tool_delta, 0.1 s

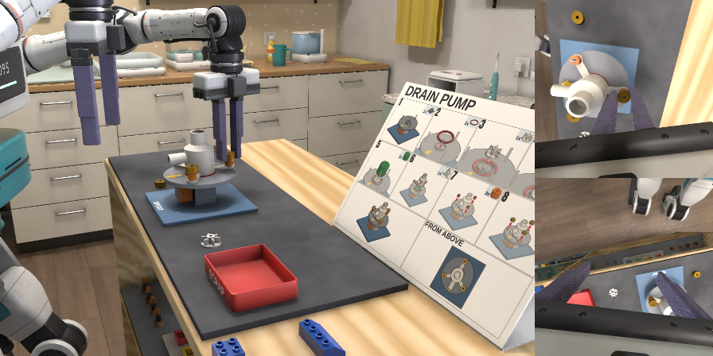R -267 198 855, 0 100 0, -4 0 100, 128. L -80 303 1059, 0 100 0, 79 0 62, 24. Camera 416, 0 32 95, 100 0 0

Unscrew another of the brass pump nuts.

R500500500 L499500500500500501515
